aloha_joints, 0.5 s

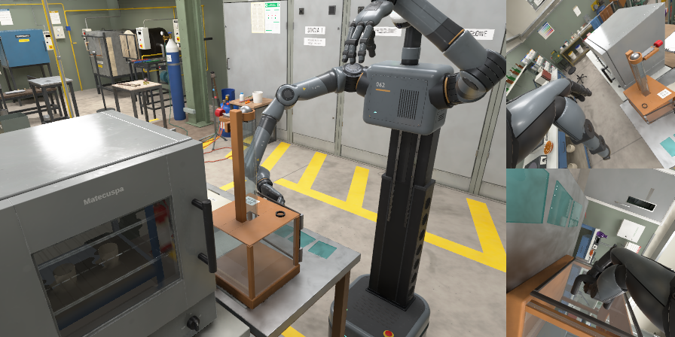R joints 69 50 -127 56 -125 -59 140, 615 -217 991, 86 37 -36, -39 92 1, 0, tips 17 41 122, 24 53 124, 6 51 123, -13 48 121. L joints 99 48 -40 93 73 -112 58, 569 83 1595, 0 0 -100, -100 0 0, 96, tips 17 13 122, 29 -106 124, 6 -107 125, -18 -107 121. Torso joints 880. Camera 1485 592 1725, -64 -65 -41, -70 71 -3
[1.734, 0.837, -0.699, 1.617, 1.281, -1.960, 1.018, 1.00, 0.017, 0.013, 0.122, 0.029, -0.106, 0.124, 0.006, -0.107, 0.125, -0.018, -0.107, 0.121, 1.208, 0.873, -2.211, 0.980, -2.182, -1.031, 2.452, 0.00, 0.017, 0.041, 0.122, 0.024, 0.053, 0.124, 0.006, 0.051, 0.123, -0.013, 0.048, 0.121, 0.880]

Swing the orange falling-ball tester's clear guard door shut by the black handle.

[1.735, 0.835, -0.700, 1.615, 1.280, -1.960, 1.018, 1.00, 0.017, 0.013, 0.122, 0.029, -0.106, 0.124, 0.006, -0.107, 0.125, -0.018, -0.107, 0.121, 1.186, 0.784, -2.222, 0.784, -2.255, -1.143, 2.570, 0.00, 0.018, 0.048, 0.120, 0.023, 0.045, 0.121, 0.006, 0.050, 0.123, -0.013, 0.049, 0.121, 0.880]
